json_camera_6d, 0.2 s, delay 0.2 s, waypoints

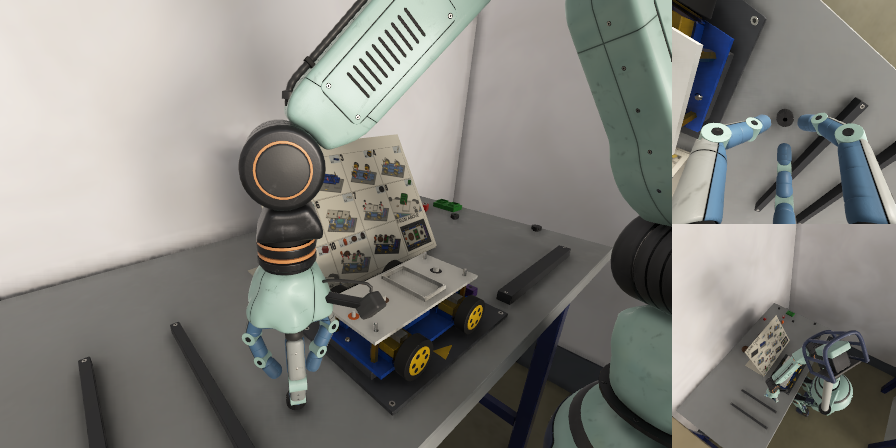R -49 177 395, 0 93 37, -74 25 -62, 36, tips 0 -26 147, 23 13 147, -22 13 147. Base. Camera 360, 0 -93 -37
{"arm": {"position": [-0.049, 0.177, 0.395], "rotation": [0.668, 0.270, -0.693, -0.744, 0.246, -0.621], "gripper": 0.036, "thumb": [0.000, -0.026, 0.147], "index": [0.023, 0.013, 0.147], "middle": [-0.022, 0.013, 0.147]}, "base": [0.000, 0.000, 0.000]}

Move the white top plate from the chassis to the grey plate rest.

{"arm": {"position": [-0.049, 0.142, 0.381], "rotation": [0.670, 0.268, -0.692, -0.742, 0.247, -0.623], "gripper": 0.036, "thumb": [0.000, -0.026, 0.147], "index": [0.023, 0.013, 0.147], "middle": [-0.022, 0.013, 0.147]}, "base": [0.000, 0.000, 0.000]}
